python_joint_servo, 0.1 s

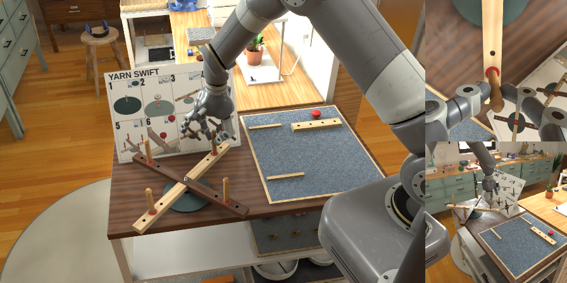R joints -27 43 -11 96 3 43 -33, 634 203 135, 8 5 -100, 86 50 9, 9, tips 0 -18 176, 30 95 176, 0 14 178, -30 107 171. Torso joints 855. Base. Camera -243 525 885, 73 -26 -64, -37 -93 -4
arm.servo_j([-0.474, 0.757, -0.190, 1.667, 0.049, 0.750, -0.573])
arm.gripper.move(0.009)
arm.move_thumb(0.000, -0.018, 0.176)
arm.move_index(0.030, 0.095, 0.176)
arm.move_middle(0.000, 0.014, 0.178)
arm.move_ring(-0.030, 0.107, 0.171)
torso.move(0.855)
base.move(0.000, 0.000, 0.000)

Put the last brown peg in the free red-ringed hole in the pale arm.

arm.servo_j([-0.471, 0.764, -0.187, 1.671, 0.054, 0.737, -0.571])
arm.gripper.move(0.000)
arm.move_thumb(0.000, -0.008, 0.171)
arm.move_index(0.030, 0.094, 0.176)
arm.move_middle(0.000, -0.004, 0.170)
arm.move_ring(-0.030, 0.108, 0.171)
